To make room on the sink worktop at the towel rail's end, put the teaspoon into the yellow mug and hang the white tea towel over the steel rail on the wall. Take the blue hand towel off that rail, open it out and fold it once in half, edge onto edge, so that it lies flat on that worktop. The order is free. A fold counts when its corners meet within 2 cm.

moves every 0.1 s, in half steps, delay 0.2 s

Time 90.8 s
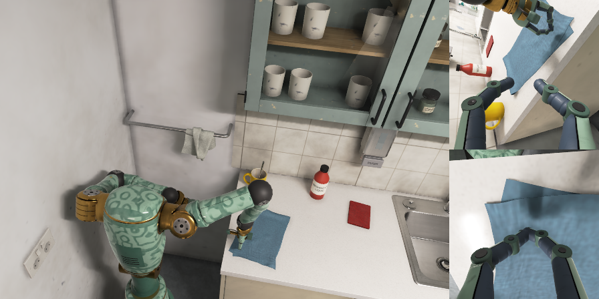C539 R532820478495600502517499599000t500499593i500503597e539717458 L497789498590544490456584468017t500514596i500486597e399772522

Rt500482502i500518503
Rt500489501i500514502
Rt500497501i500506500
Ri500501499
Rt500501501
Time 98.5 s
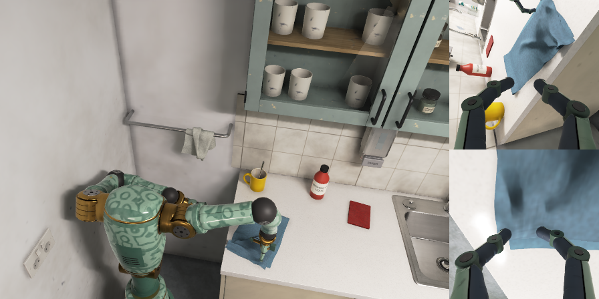C539 R555821466500600500538500593022t500483596i500516597e542721441 L497789498590544490456584468017t500514596i500486597e399772522

R498506498
hold
R496500500t500505500i500495500
hold
Ri500495500
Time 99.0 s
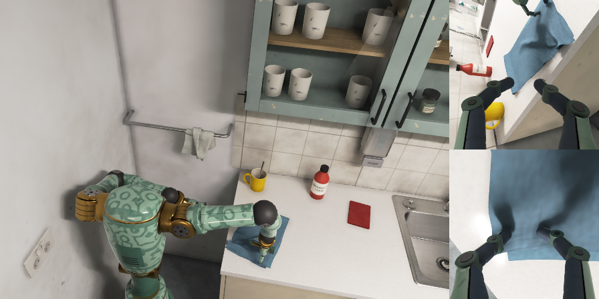C539 R556823466500600500538500593021t500484596i500515597e542723441 L497789498590544490456584468017t500514596i500486597e399772522

R498500498t500505500i500495500
Rt500505500i500494500
Rt500505500
Rt500506499i500493499
Rt500506499i500492499
Rt500507499i500497499
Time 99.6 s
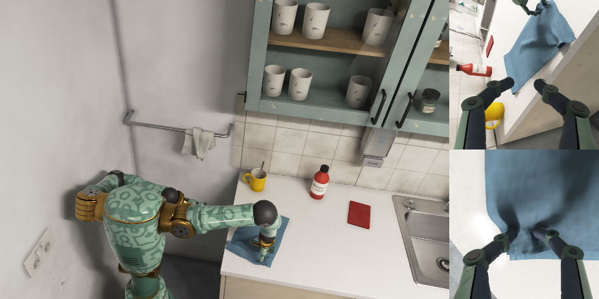C539 R556823466500600501538500593012t500489597i500512598e542723441 L497789498590544490456584468017t500514596i500486597e399772522

hold
Rt500506500
Rt500506500
Rt500503499
Rt500515491i500475487
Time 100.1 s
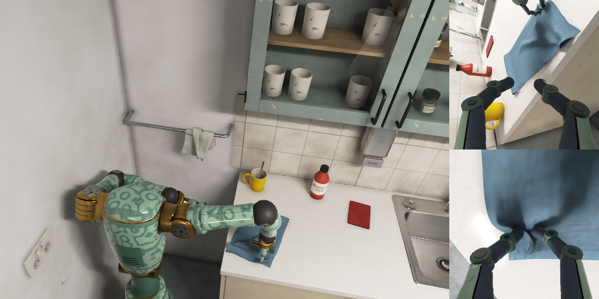C539 R556823466500600500538500593006t500495597i500512598e542723441 L497789498590544490456584468017t500514596i500486597e399772522

Rt500525477i500462466
Rt500530466i500461449
Rt500529468i500463451
Rt500527470i500464454
Rt500526471i500464455
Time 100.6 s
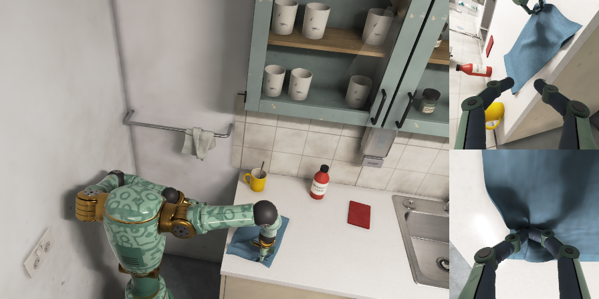C539 R556824466500600500538500593000t500501594i500506594e543723441 L497789498589544490456584468017t500514596i500486597e399772522

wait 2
R498496498
R498492496
R499486494
R501482492
R499484494
R498490496
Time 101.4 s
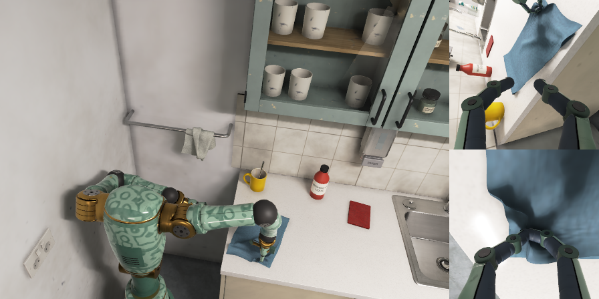C539 R556822465500600500538500593000t500501594i500506595e542721441 L497789498590544490456584468017t500514596i500486597e399772522

hold
hold
R498498498
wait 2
R498494498
R502490498
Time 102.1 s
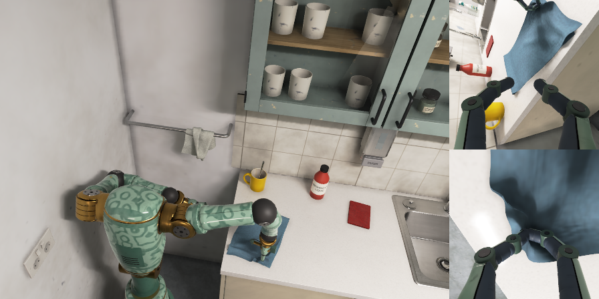C539 R556820464500600500538500593000t500501594i500506595e541720440 L497789498590544490456584468017t500514596i500486597e399772522

R506482499
R508476501
R508474501
R508474499
R506480499
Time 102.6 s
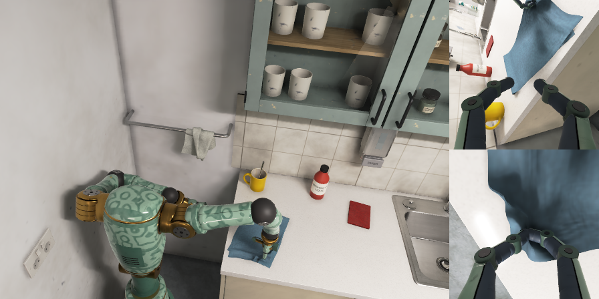C539 R558816465500600500538500593000t500501594i500506595e540717438 L497789498590544490456584468017t500514596i500486597e399772522

R504488500
hold
hold
R498498498
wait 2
Le503488506
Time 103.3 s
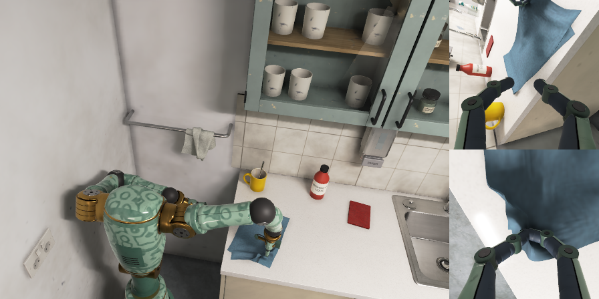C539 R560813465500600500538500593000t500501594i500506595e539716437 L497789498590544490456584468017t500514596i500486597e399772522

L498498498500498500500e505476511
L498500498t500503500i500497500e507478509
L503504492494498501500e510494503
L509512485486494503500t500503500e517514493
L520520476475488506500
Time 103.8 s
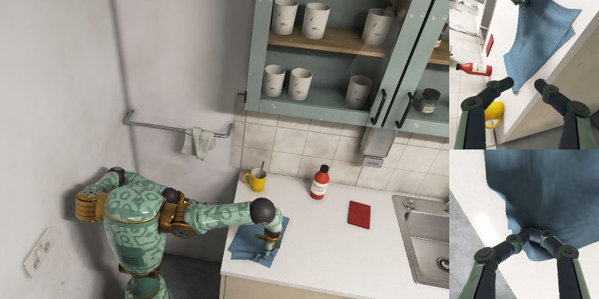C539 R560813465500600500538500593000t500501594i500506595e539716437 L497789498589544491456583466021t500516596i500484597e400769524

L527528468467484509500
L532534463463482511500
L534536461459480510500
L536536461459478510500
L536538461459478510500
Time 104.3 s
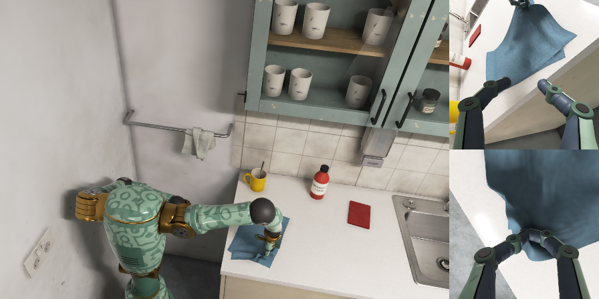C539 R560813465500600500538500593000t500501594i500506595e539716437 L506798490587548489457563436023t500518596i500483597e409781516

L534536461459480508500
L534536461459480508500
L536536463459480510500
L534536463459480510500e537520451
L531534465461482508500
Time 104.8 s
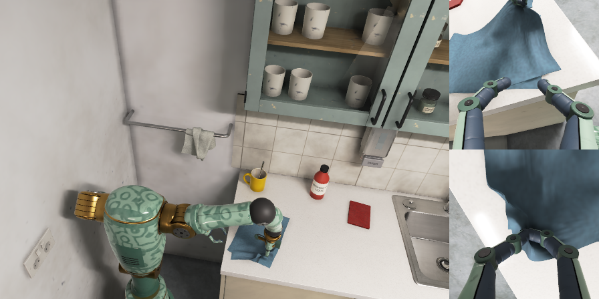C539 R560813465500600500538500593000t500501594i500506595e539716437 L516809479585552486468528409023t500518596i500483597e419793501

L527528468467484509500
L518520478477488506500
L509512487488494503500
L503502494494498501500
hold
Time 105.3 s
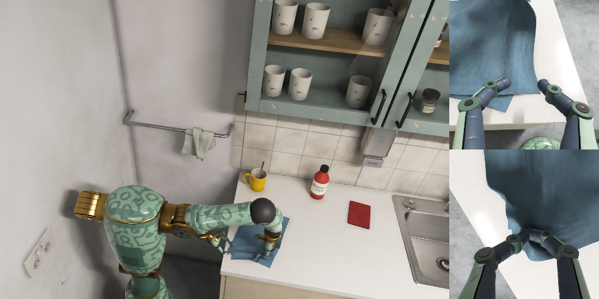C539 R560813465500600500538500593000t500501594i500506595e539716437 L523816472583553482479500402023t500518596i500483597e425796491

hold
hold
Le506486519
L498500500e509474535
Le513468537
L498500500t500497499i500505499e512474527
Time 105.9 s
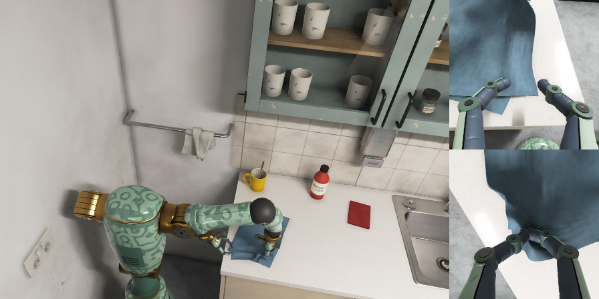C539 R560813465500600500538500593000t500501594i500506595e539716437 L523816472583553482479499402023t500518596i500483597e426793494

L500504498t500492498i500511497e509486511
L504510496t500497499i500504499e510494497
L510516499t500501501i500498501e515496491
L512520499e517498488
L510522499i500496501e515498487
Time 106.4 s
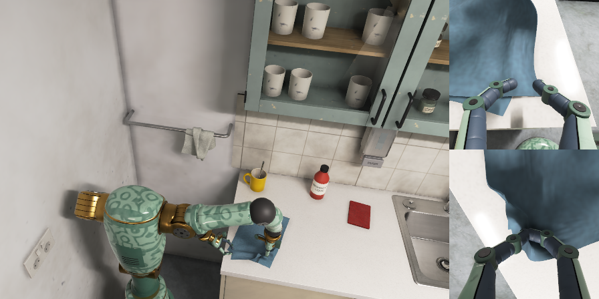C539 R560813465500600500538500593000t500501594i500506595e539716437 L525819472583553482479499402014t500513595i500489596e428790497

L506520499e513496489
L504516498e512494495
L502512498e512494499
L498508498502498500500e508494501
L498508498e506494501
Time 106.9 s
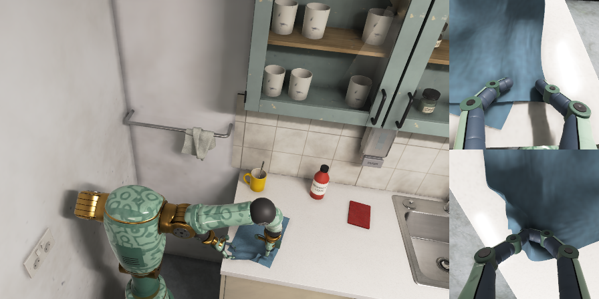C539 R560813465500600500538500593000t500501594i500506595e539716437 L527824472583553482479499402019t500516597i500485597e431789495

L498508500t500495500i500504501
hold
L498508500500500502500t500495500
Lt500494500i500505500
Lt500494500i500505500
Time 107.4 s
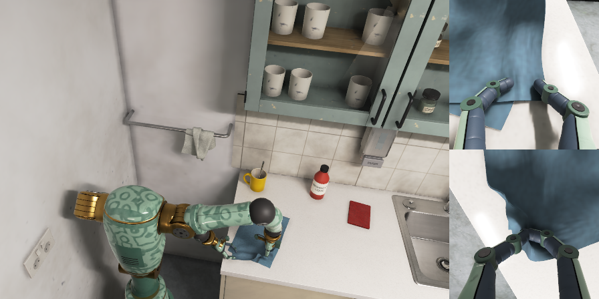C539 R560813465500600500538500593000t500501594i500506595e540716437 L527824472583552483480500402015t500513597i500487597e432788496

Lt500494499
Lt500493499i500501500
Lt500484492i500521490
Lt500472480i500537471
Lt500467465i500541450
Lt500476474i500534457
Lt500478478i500534459
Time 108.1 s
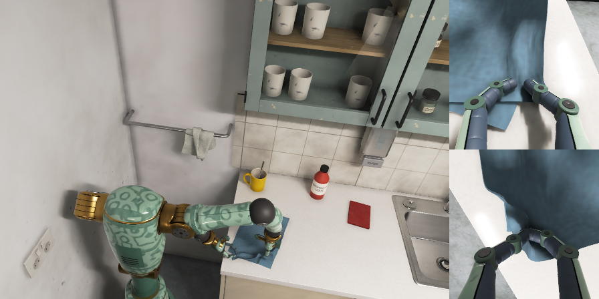C539 R560813465500600500538500593000t500501594i500506595e540716437 L528824473583553482479500402000t500498592i500496594e432788496

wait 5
L496502498
L494498499
L494490499i500535458
L494482499
L494478497
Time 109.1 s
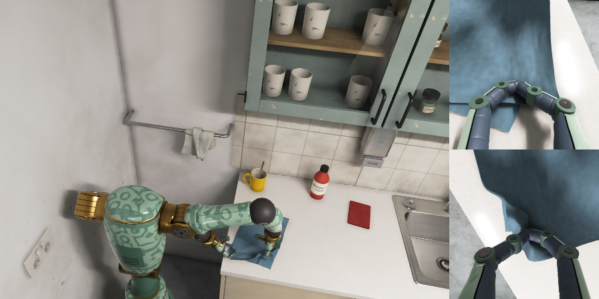C539 R560813465500600500538500593000t500501594i500506595e539716437 L527824472583553482479500402000t500498591i500495594e432788496

L496480498t500505505i500500503
L496484498
L496488500t500505505i500502501
Lt500501502i500506499
L498498498t500494497i500514493
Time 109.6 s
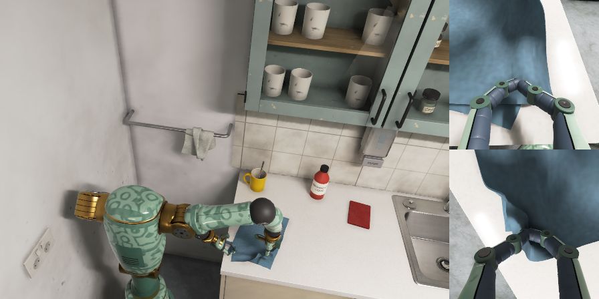C539 R560813465500600500538500593000t500501594i500506595e539716437 L527819473583553483480500402000t500502595i500493597e431788498

Lt500480485i500531474
Lt500477481i500533469
Lt500485490i500525482
R498500498 L494496499t500495497i500515492
R500504496 L488494501t500503501i500506497
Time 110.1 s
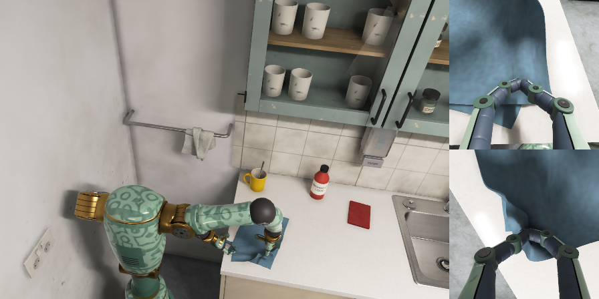C539 R560813465500600500538500593000t500501594i500506595e539716437 L527819473583553483480500402000t500498593i500495597e431788498

R502510496 L476490502i500506497
R504516496 L463484505
R506522499 L455480506t500499499
R504524500 L449478507t500499499i500505498
R502522504 L449480507
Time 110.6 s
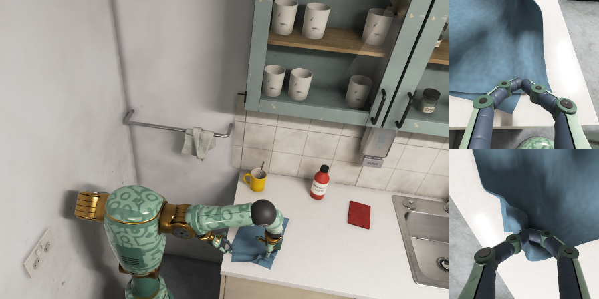C539 R561817465500600500538500593000t500501594i500506595e541720438 L520816474583553483480500402000t500502595i500495597e424789502

R501518506 L453480506
R501514506 L463484505e474494520
R500510504 L476490502
R500504502 L488494501
R498500500 L494496499
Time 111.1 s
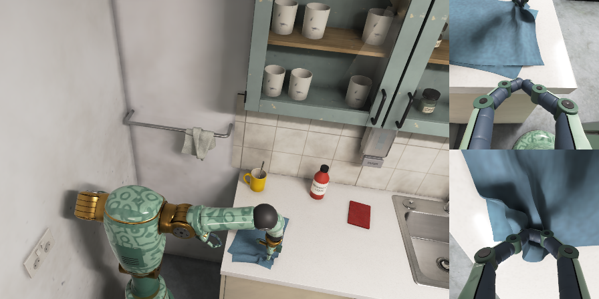C539 R562822466500600500538500593000t500501594i500506595e543725439 L509812476583553483480500402000t500503594i500495597e415789507

hold
hold
R496496498
R496492496
R495488491
R491486487
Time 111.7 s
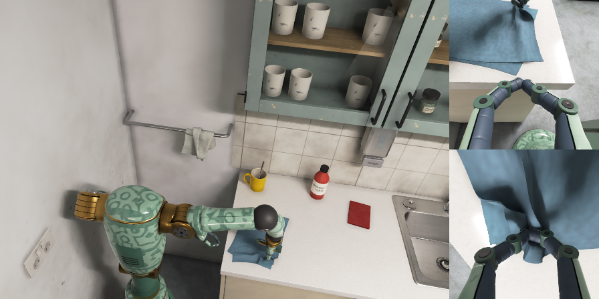C539 R562822466500600500538500593000t500501594i500506595e543725439 L509811476583553483480500402000t500503594i500495597e415789507

R487490485
R485498485
R489506487
R493512493
R496510498
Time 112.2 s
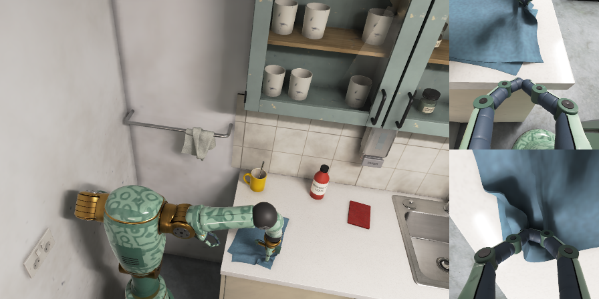C539 R560821463500600500538500593000t500501594i500506595e542722438 L509811476583553483480500402000t500503594i500495597e415789507

R498504500t500526472i500464456
R498502500t500519482i500468470
Rt500501497i500487493
Rt500485503i500508502
Rt500483503i500512502
